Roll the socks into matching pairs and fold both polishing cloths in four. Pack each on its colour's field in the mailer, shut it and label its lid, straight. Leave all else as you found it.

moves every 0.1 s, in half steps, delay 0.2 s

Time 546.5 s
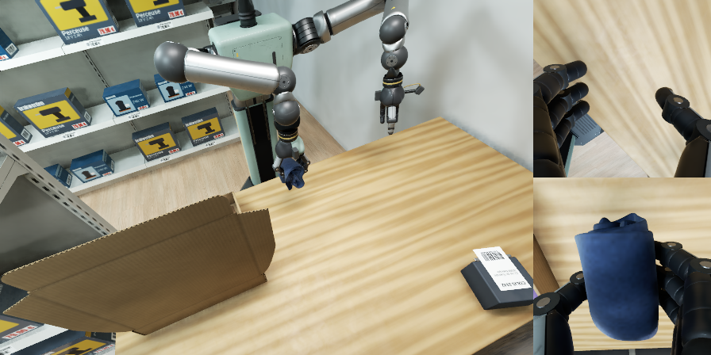C548 R503655389501600495593500537035t500473645i523527647m500526646r477526647e431561406 L598650434512597479473483405068t500544645i523458647m500458647r477458647e609565518

B500492500
B500491500
B500490500
B500490500
B500490499
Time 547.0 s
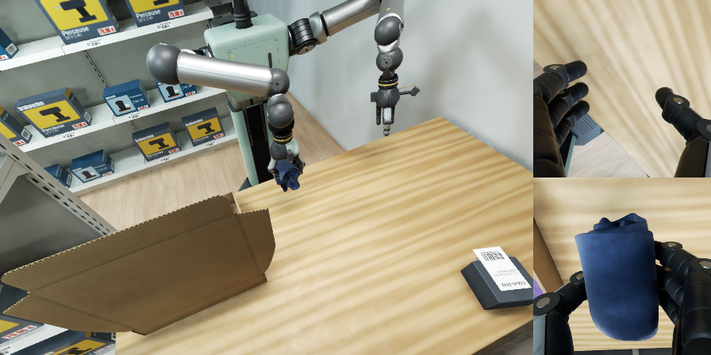C548 R499655387501600495593501536035t500473645i523527647m500526646r477526647e428561405 L594650433512597479473483405068t500544645i523458647m500458647r477458647e606565517

B500490499
B500490500
B500490500
B500491500
B500493500
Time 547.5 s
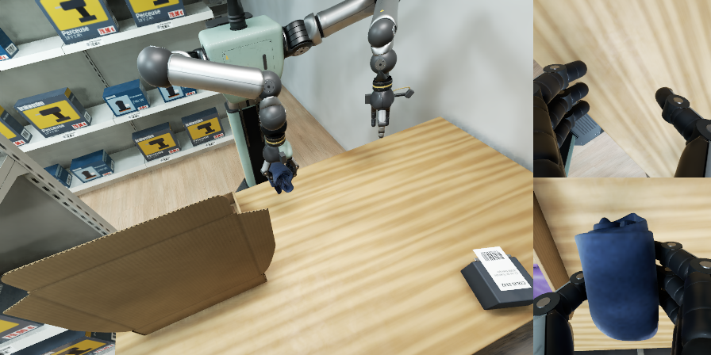C548 R493655385501600495593500536035t500473645i523527647m500526646r477526647e422561402 L588650430512597479473483405068t500544645i523458647m500458647r477458647e599565514

B500494500
B500495500
B500496500
B500497500
hold
